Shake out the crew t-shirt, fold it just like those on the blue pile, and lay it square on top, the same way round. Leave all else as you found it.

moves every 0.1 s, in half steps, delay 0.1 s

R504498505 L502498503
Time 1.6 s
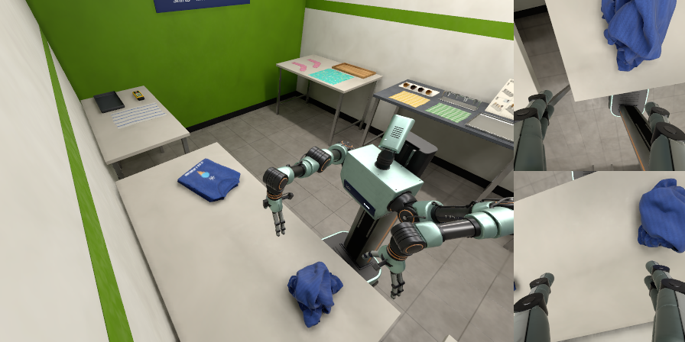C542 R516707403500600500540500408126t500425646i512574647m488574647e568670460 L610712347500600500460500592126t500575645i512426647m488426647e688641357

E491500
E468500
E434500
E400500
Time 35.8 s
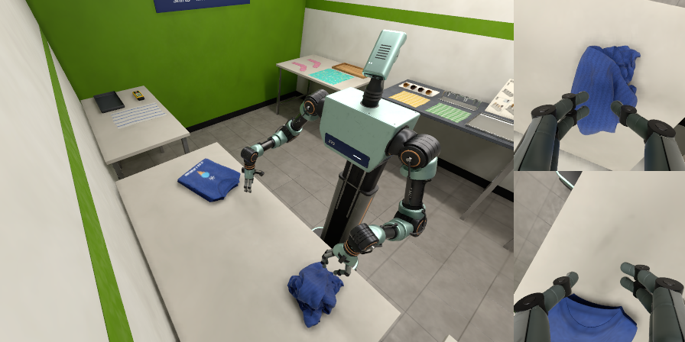C542 R488750495499600500477500403060t500461646i512538647m488538647e546692550 L576735363477597500574518435035t500527644i512474648m488476648e655703399

L530538502501490473500t500504501i500497500m500496500
L530540502501490473500t500509501i500490500m500490500
L530540502501490473500t500504501i500496500m500496500
L523540502499492480500t500508500i500491499m500491499
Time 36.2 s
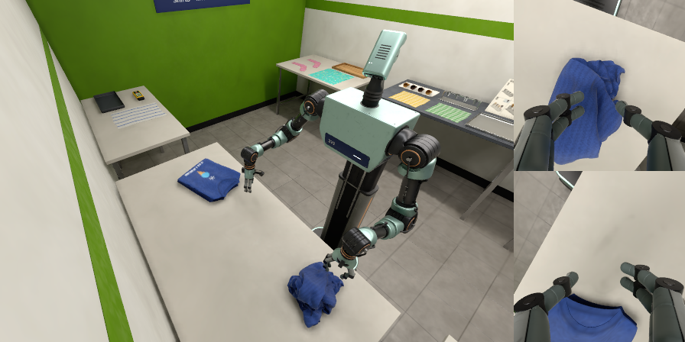C542 R488750495499600500477500403060t500461646i512538647m488538647e546692550 L582744363496600501581504441050t500534645i512467648m488468647e649705404

L514540501t500501500i500499499m500498499
L508540501t500506500i500494499m500493499
L504540499t500501500i500499500m500498500
L504542499t500505500i500495500m500495500
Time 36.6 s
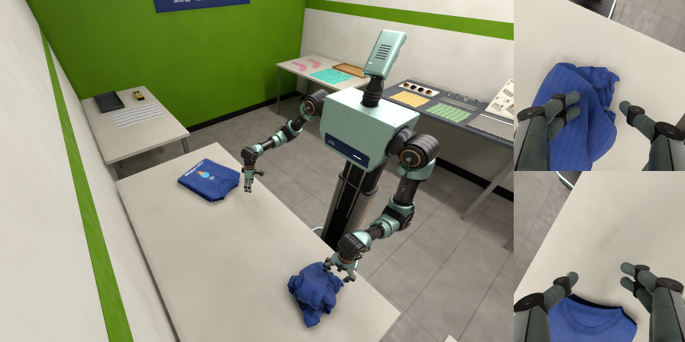C542 R488750495499600500477500403060t500461646i512538647m488538647e546692550 L584752363500600500582500442059t500539645i512463647m488462646e649705407

L504542499500500500500t500501500i500499500m500499500
L504540499t500505500i500495500m500495500
L504542499
L504530499
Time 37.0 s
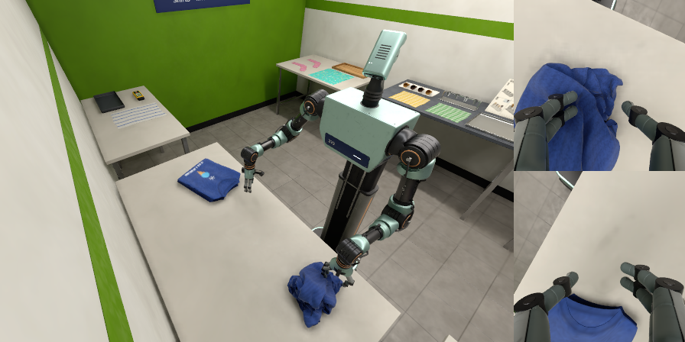C542 R488750495499600500477500403060t500461646i512538647m488538647e546692550 L584760363500600500582500442065t500542645i512460647m488460647e649706408

L503516500m500498500
hold
Lm500499500
Lm500499500
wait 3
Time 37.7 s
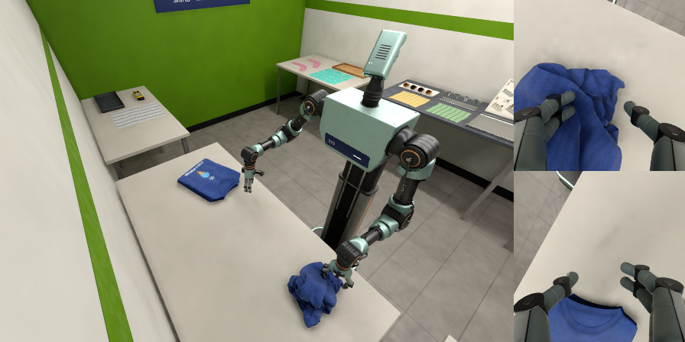C542 R488750495499600500477500403060t500461646i512538647m488538647e546692550 L584763363500600500582500442070t500544645i512458647m488457646e649706408

hold
L503504500
L503508500
L503512500
L500512500
L500510500
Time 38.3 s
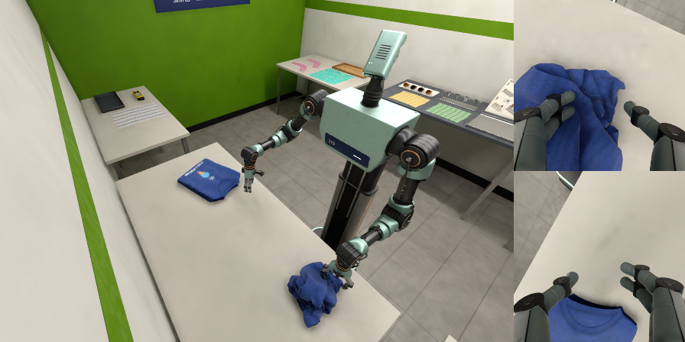C542 R488750495499600500477500403060t500461646i512538647m488538647e546692550 L584765363500600500582500442070t500544645i512458647m488457646e649706409

L500510500
L503512500
L503512500m500500501
L503512500
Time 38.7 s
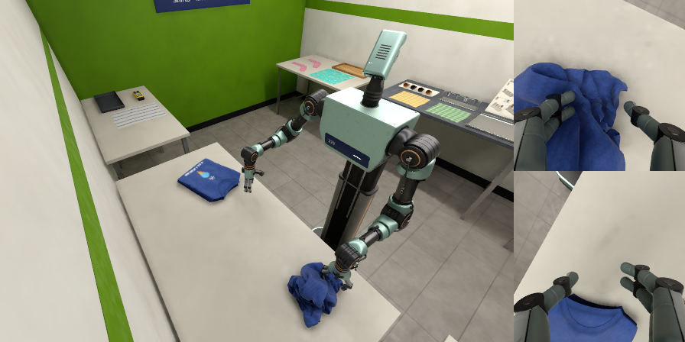C542 R488750495499600500477500403060t500461646i512538647m488538647e546692550 L584767363500600500582500442070t500544645i512458647m488457646e649706409

L502512499
L503514500
L503496500
hold
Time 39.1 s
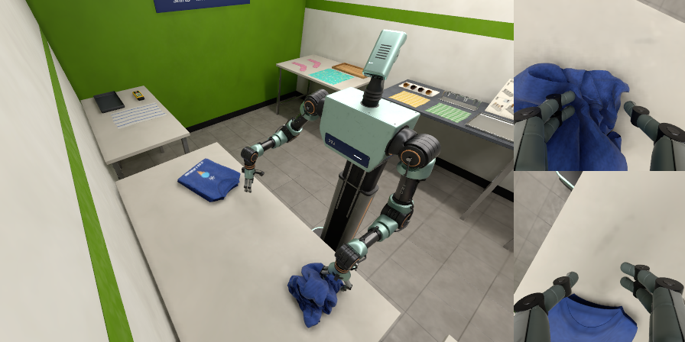C542 R488750495499600500477500403060t500461646i512538647m488538647e546692550 L584768363499600500582501442070t500544645i512458647m488457647e649706409

hold
hold
hold
Lm500501500
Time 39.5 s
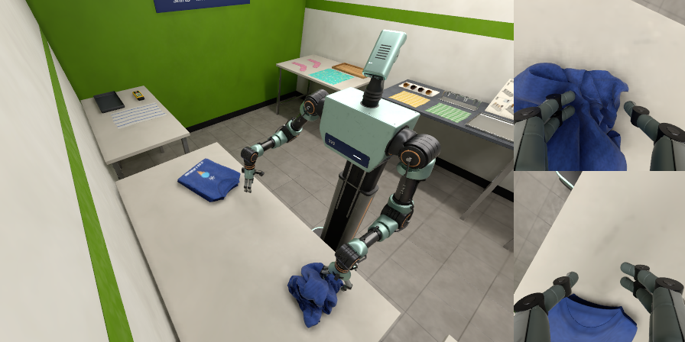C542 R488750495499600500477500403060t500461646i512538647m488538647e546692550 L584767363499600500582501442070t500544645i512458647m488457647e649706409

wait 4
L507490502t500499500i500501500m500501500
L511480504499500498500t500492500i500506500m500506500
L511474504t500496500i500503500m500503500
L511474504499500498500t500495500i500505500m500505500
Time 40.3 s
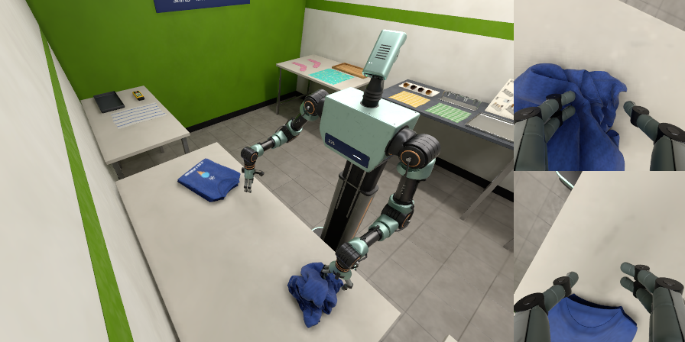C542 R488750495499600500477500403060t500461646i512538647m488538647e546692550 L585766363500600500581500442067t500542645i512459647m488458647e650706409

L515484509t500496500i500505500m500505500
L517498512t500495500m500505500
L520506512t500495500i500505500m500505500
L520506512t500495500i500505500m500505500
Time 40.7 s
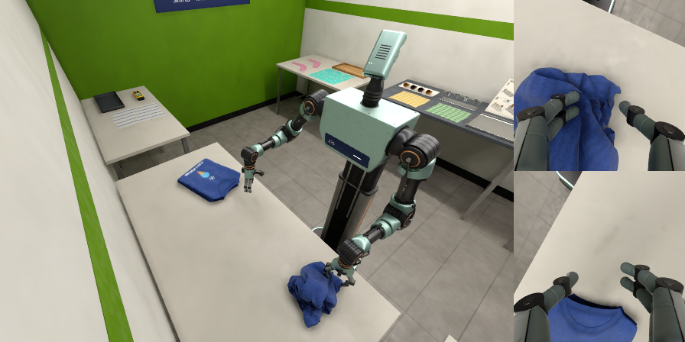C542 R488750495499600500477500403060t500461646i512538647m488538647e546692550 L587763365500600500582499442055t500536645i512464647m488463647e652705410

L518506513i500505500m500505500
L517508512t500493499i500506499m500506499
L513520510t500486497i500511498m500512498
L507528505t500500501i500501500m500501500
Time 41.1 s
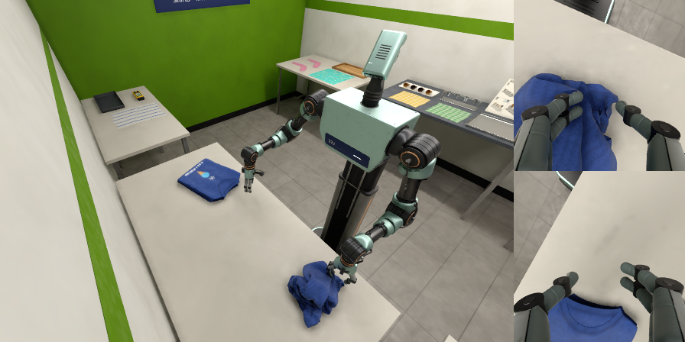C542 R488750495499600500477500403060t500461646i512538647m488538647e546692550 L591765367500600500582499442042t500529645i512471646m488470646e656705413

L503522500t500504501i500497500
L502508499i500495501m500495501
hold
Lm500497500
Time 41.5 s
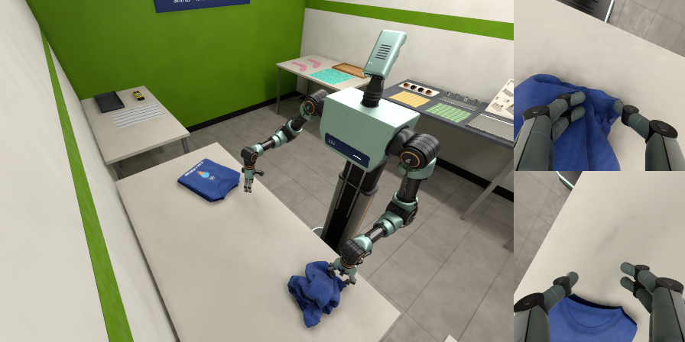C542 R488750495499600500477500403060t500461646i512538647m488538647e546692550 L591768367500600500581499442042t500530645i512471646m488471646e656705413

hold
Lm500498501
L501502502m500498501
L501506502
L503510500
L502510499
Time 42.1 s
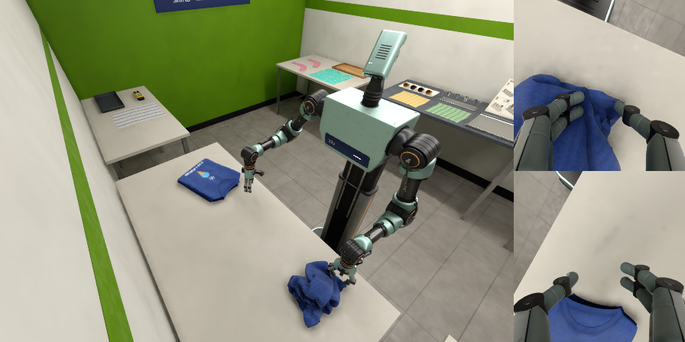C542 R488750495499600500477500403060t500461646i512538647m488538647e546692550 L591769367500600500581500442043t500531645i512471647m488469647e656705413

L503498500m500499501
L503496500
Li500499500
hold
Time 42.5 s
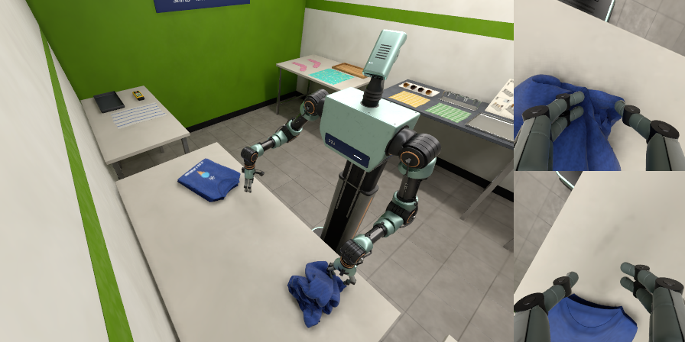C542 R488750495499600500477500403060t500461646i512538647m488538647e546692550 L591769368500600500581500442043t500531645i512471647m488470647e656705413

hold
Lm500499500
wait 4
L503502500
hold
L503504500
hold
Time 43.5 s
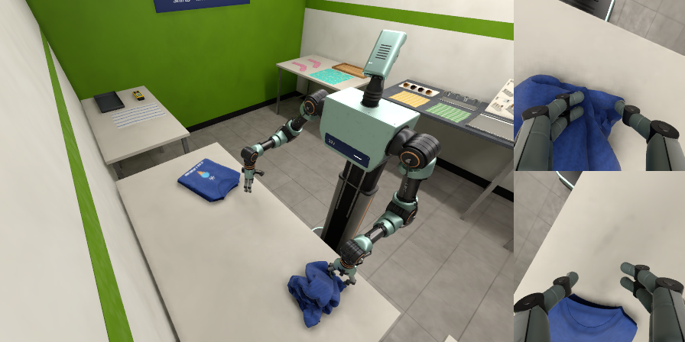C542 R488750495499600500477500403060t500461646i512538647m488538647e546692550 L591769367500600500581500442044t500531645i512470647m488470646e656705413

hold
L503504500t500498500i500502500m500502500
Lt500493498i500505499m500505499
Lt500485496i500511497m500511498
L503504500t500480494i500515496m500515497
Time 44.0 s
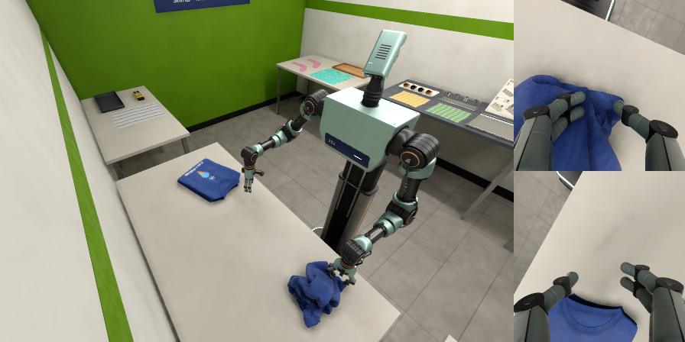C542 R488750495499600500477500403060t500461646i512538647m488538647e546692550 L591769368500600500581500442037t500527644i512473646m488472646e656705413

Lt500487497i500511498m500512498
Lt500496500i500505500m500506500
L504504499t500502502
Lt500504503i500499502m500500502
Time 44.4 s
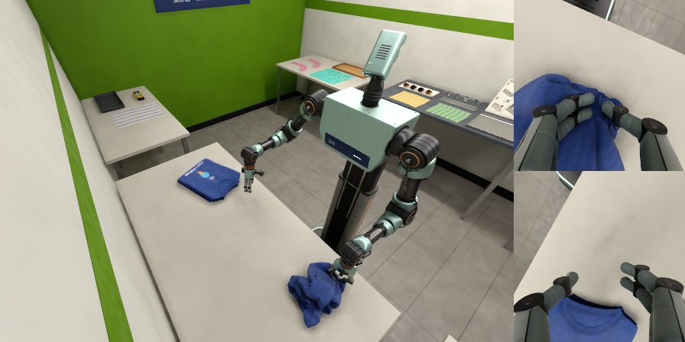C542 R488750495499600500477500403060t500461646i512538647m488538647e546692550 L591770368500600500581500442011t500512641i512485644m488483644e656705413

L503504500t500504503i500498502m500499502
hold
Lt500502501
L504506499
hold
Lt500502501i500497501m500497502
Lt500506501i500494501m500494502
Lt500508501i500491501m500492502
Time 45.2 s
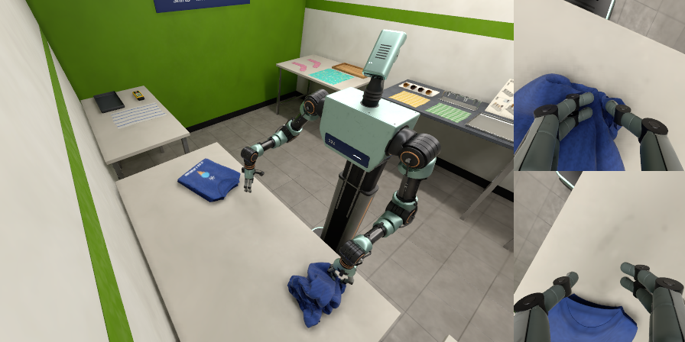C542 R488750495499600500477500403060t500461646i512538647m488538647e546692550 L591770368500600499581500442018t500518645i512484645m488483645e656705413

Lt500507500i500491501m500492502
Li500491501m500491502
Lt500502500m500491502
Li500493501m500491502
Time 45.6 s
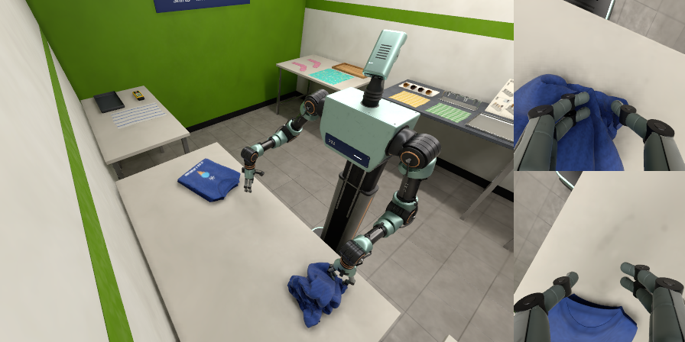C542 R488750495499600500477500403060t500461646i512538647m488538647e546692550 L591770367500600499581500442031t500526645i512477646m488478645e656705413

L501504502t500498500i500498501m500496502
Lt500493498i500504499m500502500
L501506502t500485495i500512497m500510498
Lt500479491i500517495m500515496
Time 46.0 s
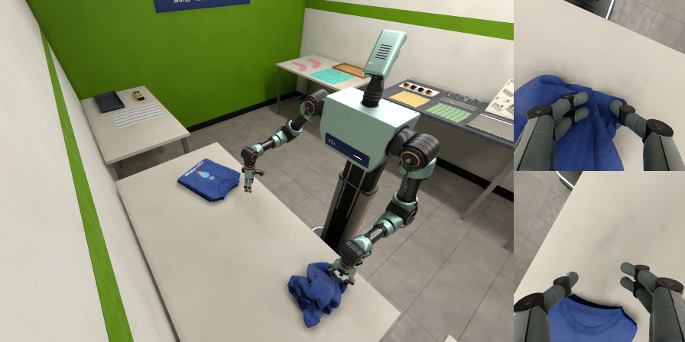C542 R488750495499600500477500403060t500461646i512538647m488538647e546692550 L591770367500600500581500442023t500519644i512480645m488480644e656705413

Lt500481492i500516495m500516496
L504504499t500488495i500511497
Lt500497501i500504500m500505500
L504504499t500504504i500498502m500500502
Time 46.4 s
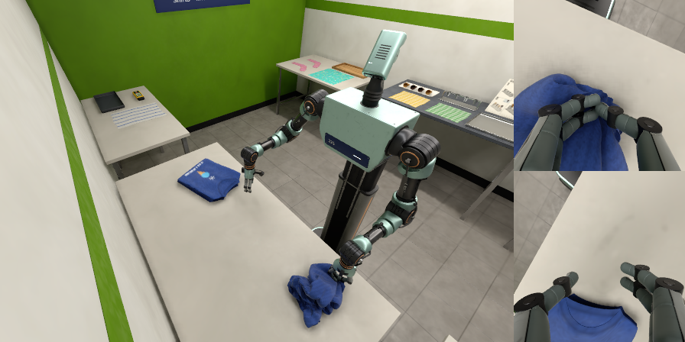C542 R488750495499600500477500403060t500461646i512538647m488538647e546692550 L591771367500600500581500442000t500503638i512494641m488493641e656705413

Lt500506505i500497503m500498503
L503504500t500507504i500496503m500497503
Lt500506504i500496503m500496503
L503506500i500496502
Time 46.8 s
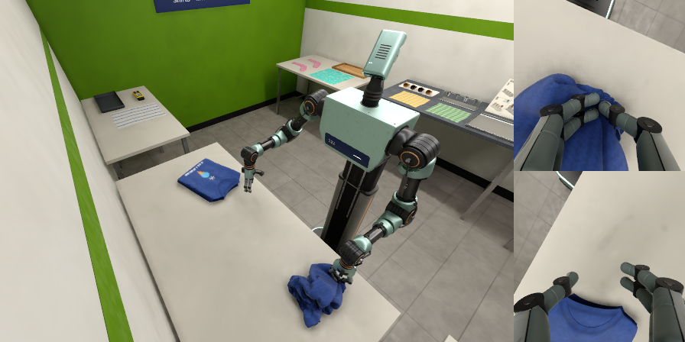C542 R488750495499600500477500403060t500461646i512538647m488538647e546692550 L591771367500600499581500442000t500509642i512492644m488492643e656705413

Lt500503502i500496502m500496503
Lt500504501i500495502m500495503
Lt500506501i500493502m500493503
Lt500507502i500491502m500491503
L503506500t500506501i500491502m500490503
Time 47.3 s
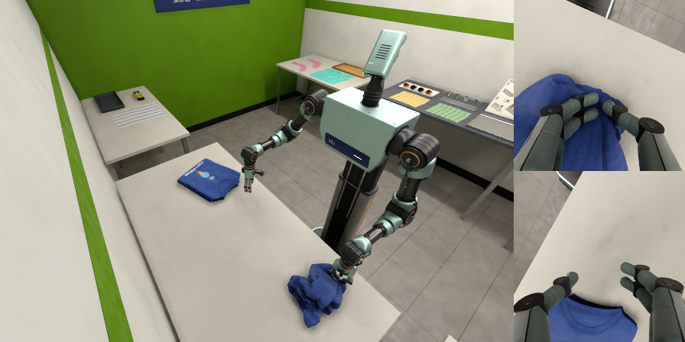C542 R488750495499600500477500403060t500461646i512538647m488538647e546692550 L591771367500600499581500442008t500515644i512490644m488491643e656705413

Lt500505502i500491503m500489504
Lt500502501i500494503m500492504
L501504502t500495499i500500501m500498502
Lt500488496i500506499m500503500
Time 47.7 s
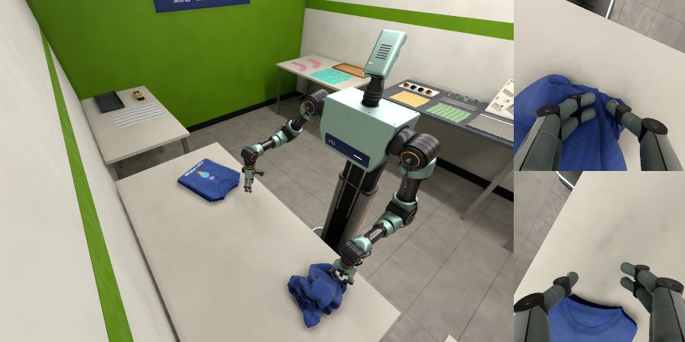C542 R488750495499600500477500403060t500461646i512538647m488538647e546692550 L591770367500600499581500442013t500518646i512487646m488488644e656705413

Lt500484493i500509496m500507498
L503506500t500486494i500509496m500508498
Lt500489495i500509497m500508498
Lt500492497i500507498m500507498
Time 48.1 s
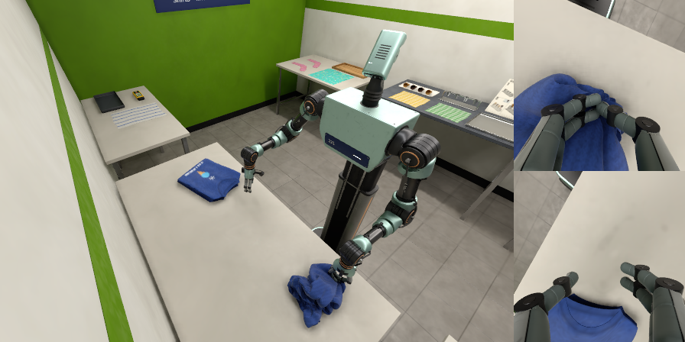C542 R488750495499600500477500403060t500461646i512538647m488538647e546692550 L591771367500600499581500442000t500503640i512495642m488494642e656705413

L504504499t500488493i500512495m500511496
Lt500489495i500511496m500509497
L504504499t500492496i500509497m500507498
Lt500494498i500506498m500504499
L504506499t500496499i500504499m500503500
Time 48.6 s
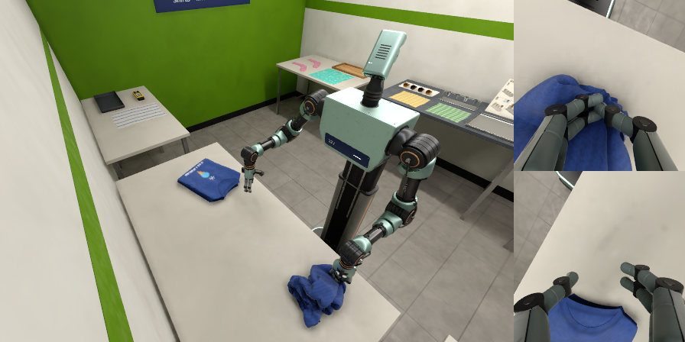C542 R488750495499600500477500403060t500461646i512538647m488538647e546692550 L591771367500600499581500442000t500502641i512497644m488497642e656705413

Li500505498
Lt500487492i500512494m500510496
Lt500482489i500516492m500514494
Lm500514493
hold
L506504501t500483489i500514493m500515493
hold
L504506499
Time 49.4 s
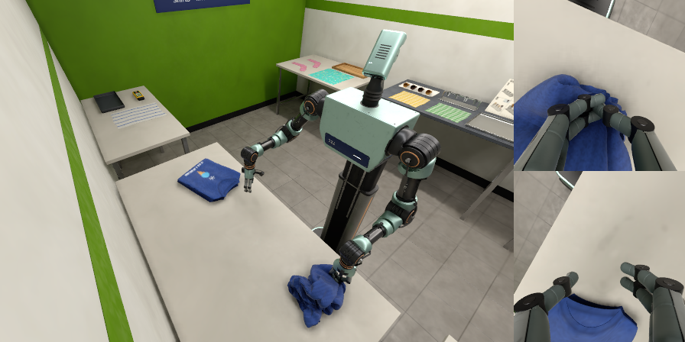C542 R488750495499600500477500403060t500461646i512538647m488538647e546692550 L591771367500600499581500442000t500499640i512500643m488499642e656705413

Li500514492
Lm500514493
hold
hold
Lt500483489
hold
hold
Li500515492
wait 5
L503492500
L504486499
L504482499m500514493
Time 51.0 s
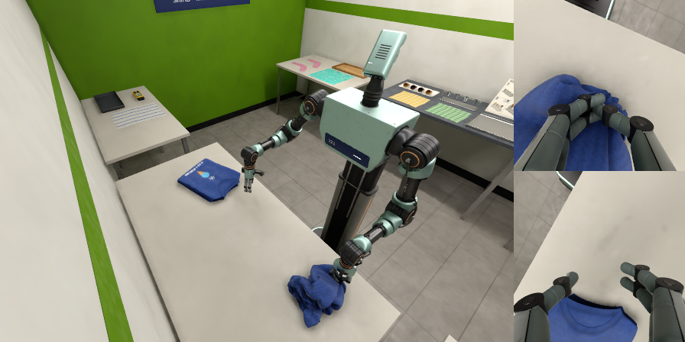C542 R488750495499600500477500403060t500461646i512538647m488538647e546692550 L591769367500600499581500442000t500499640i512500643m488500642e656705413

L503474500
L501458502
L503446500m500514492
L503438500
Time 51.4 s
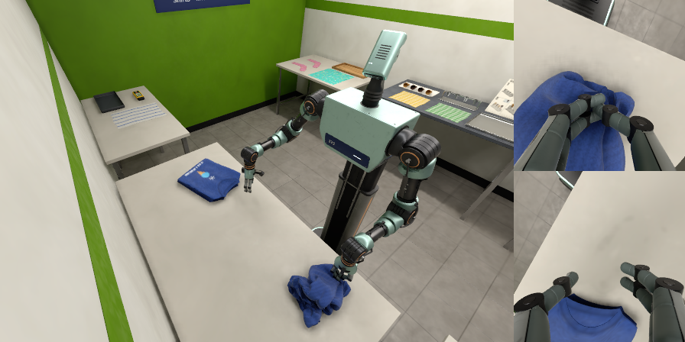C542 R488750495499600500477500403060t500461646i512538647m488538647e546692550 L591763367500600500581500442000t500499640i512500643m488500643e657705413

L502450499
L500472500
hold
hold
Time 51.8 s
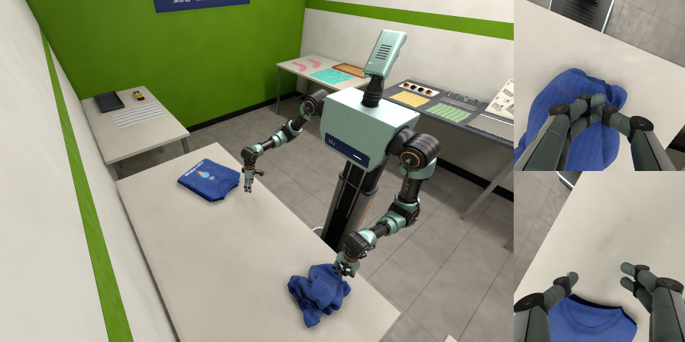C542 R488750495499600500477500403060t500461646i512538647m488538647e546692550 L591755367500600500582499442000t500499640i512500643m488500643e657704411

L495484497500508500500t500484489i500514492m500513493
L487468493500518500500t500493495i500506496m500506497
L480458488500522500500t500513503i500488502m500488503
L481462489500522500500t500515504i500488503m500487504
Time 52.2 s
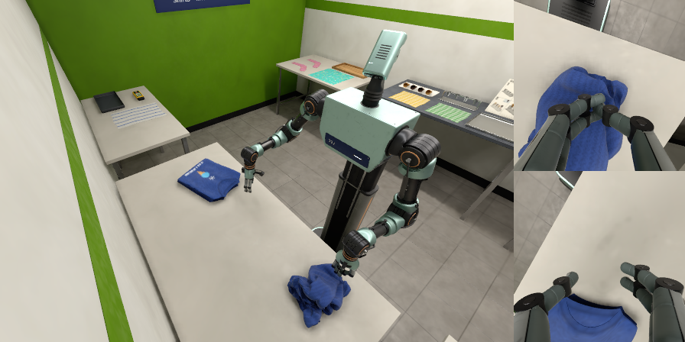C542 R488750495499600500477500403060t500461646i512538647m488538647e546692550 L589751366501600500576499435000t500501641i512498644m488498643e654705409

L481460489501522502500t500522505i500480504m500480504
L484462490501522502500t500512504i500490503m500490503
L483462488500522500500t500513501i500487501m500488501
L484464490500520500500t500516500i500484500m500484500
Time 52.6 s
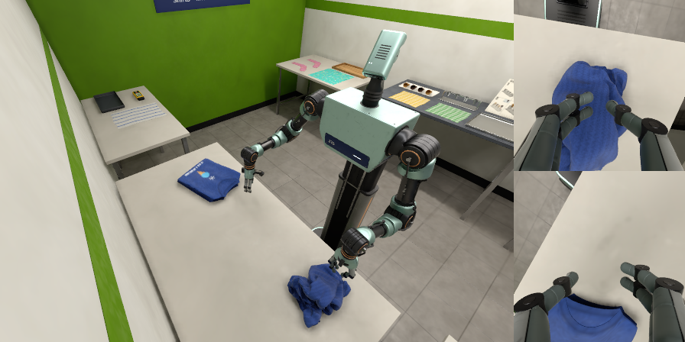C542 R488750495499600500477500403060t500461646i512538647m488538647e546692550 L585744364500600500566500425018t500518645i512483647m488483647e651705406

L491476495500514500500t500522500i500478500m500477500
Lt500526500i500474500m500473500
Lt500526500i500473499m500473499
Lt500520500i500479499m500479499
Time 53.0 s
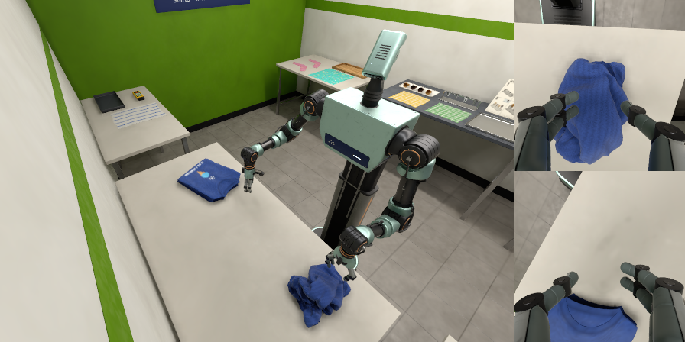C542 R488750495499600500477500403060t500461646i512538647m488538647e546692550 L583740363500600500559500419068t500543646i512459648m488458648e647705404

Lm500488499
hold
hold
hold
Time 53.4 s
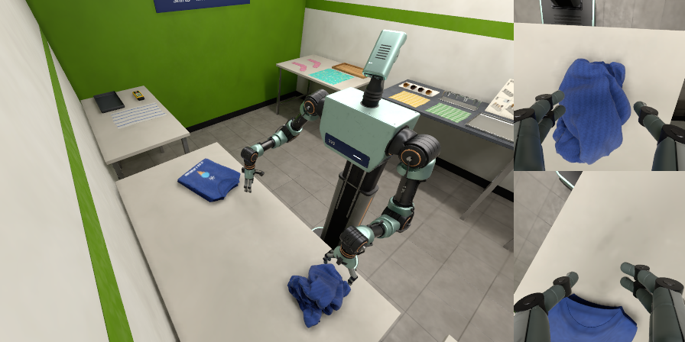C542 R488750495499600500477500403060t500461646i512538647m488538647e546692550 L583740363500600500559500420099t500559646i512442647m488443647e647705404

hold
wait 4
L483516495
L464532490
L453542489
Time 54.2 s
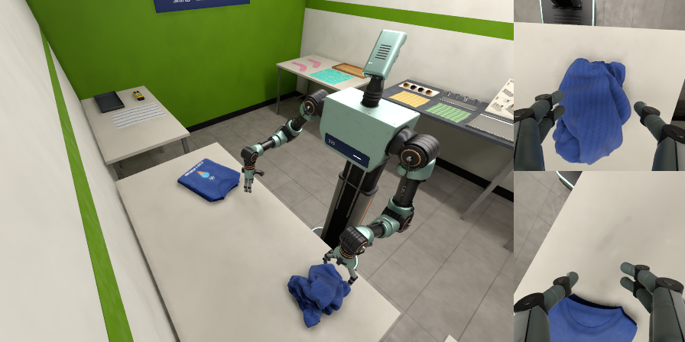C542 R488750495499600500477500403060t500461646i512538647m488538647e546692550 L581742363500600500559500420100t500559646i512442647m488443647e643706405

L457542491
L473544496
L490544498
L503546500
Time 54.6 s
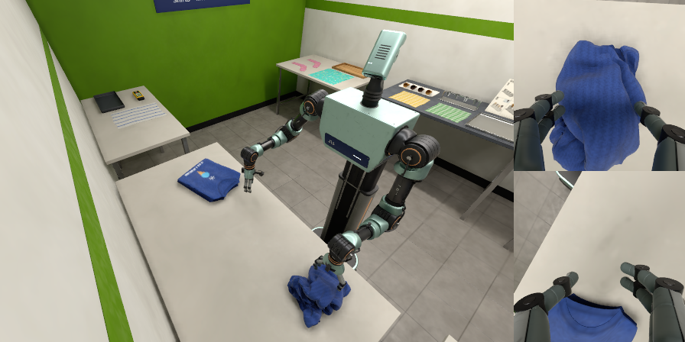C542 R488750495499600500477500403060t500461646i512538647m488538647e546692550 L573751361500600500559500420100t500559646i512442647m488443647e637706407

L504548499
L503548500
L502544499
L503528500
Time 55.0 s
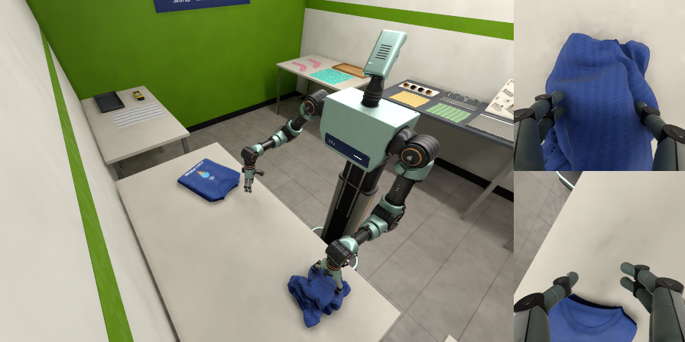C542 R488750495499600500477500403060t500461646i512538647m488538647e546692550 L574761361500600500559500420100t500559646i512442647m488443647e638706408

hold
hold
hold
hold
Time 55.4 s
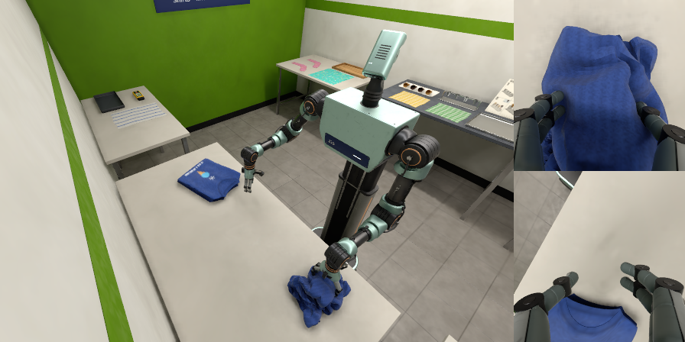C542 R488750495499600500477500403060t500461646i512538647m488538647e546692550 L574764361500600500559500420100t500559646i512442647m488443647e638706408

hold
L500504500
L500508500
L503510500
L503510500
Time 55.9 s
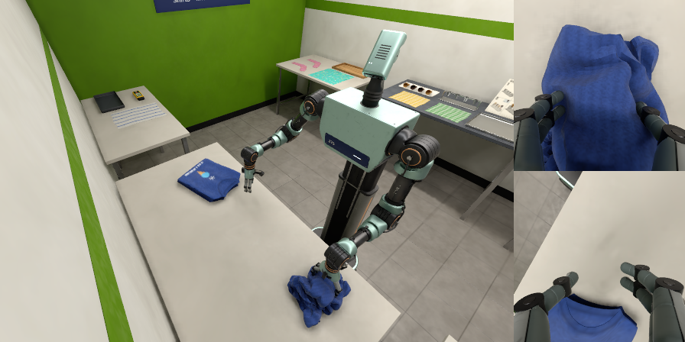C542 R488750495499600500477500403060t500461646i512538647m488538647e546692550 L573765361500600500559500420100t500559646i512442647m488443647e638706408

L503512500
L503512500m500499500
L503512500
L503512500
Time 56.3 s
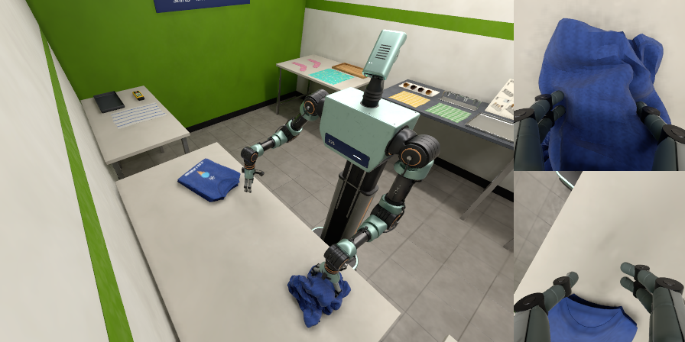C542 R488750495499600500477500403060t500461646i512538647m488538647e546692550 L574767361500600500559500420100t500559646i512442647m488442647e638706408

L503512500
L503512500
L503514500
L502498499
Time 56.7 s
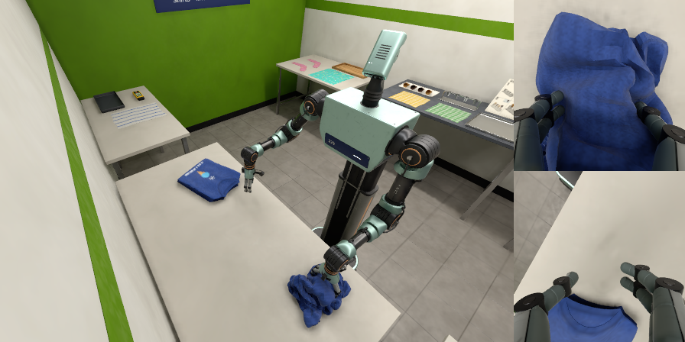C542 R488750495499600500477500403060t500461646i512538647m488538647e546692550 L574769361500600500559500420100t500559646i512442646m488442647e638706408

hold
hold
hold
Li500501500
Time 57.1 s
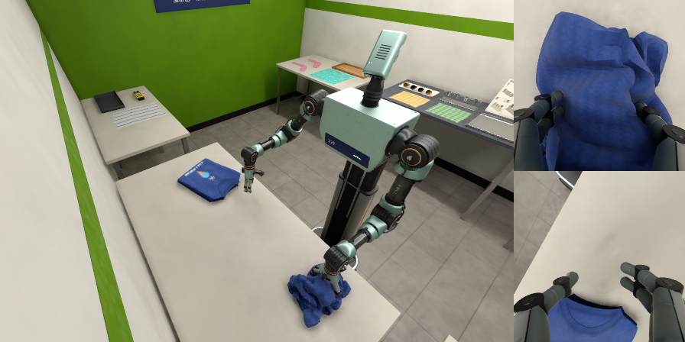C542 R488750495499600500477500403060t500461646i512538647m488538647e546692550 L574769361500600500559500420101t500559646i512441646m488441647e638706408

Lm500501500
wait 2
L503502500
L503504500
hold
Li500501501
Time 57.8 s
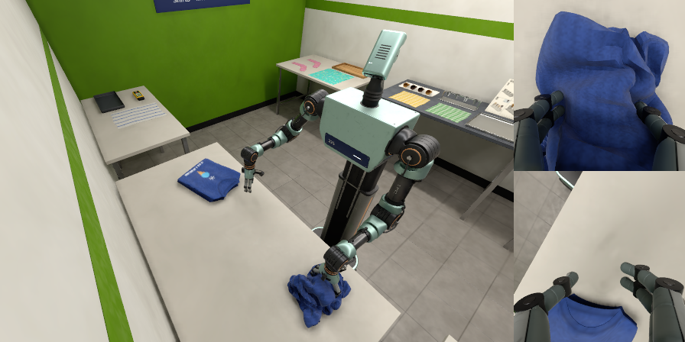C542 R488750495499600500477500403060t500461646i512538647m488538647e546692550 L574769361500600500559500420100t500559646i512442646m488442646e638706408

L502504499t500501499
Lt500497500i500504501m500504501
L503504500t500489501i500509501m500509501
L503504500t500477501i500518501m500518501
Lt500469498i500525500m500525500
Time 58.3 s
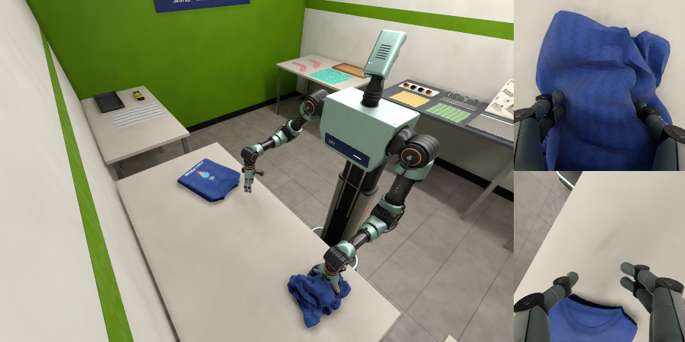C542 R488750495499600500477500403060t500461646i512538647m488538647e546692550 L574769361500600500559500420092t500554646i512445647m488445647e638706408

Lt500472497i500524499m500523499
L503506497t500481496i500518498m500518498
Lt500491498i500511498
Lt500502500i500502500m500502500
